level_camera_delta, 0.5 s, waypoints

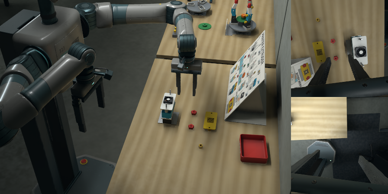R -236 970 1105, 0 100 0, -40 0 -92, 128. L 131 1161 1464, 1 100 0, -98 1 21, 56. Base. Camera 1333, -3 63 78, 100 5 0

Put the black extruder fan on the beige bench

R500500500500500500500 L418526518501500501500 B500500500
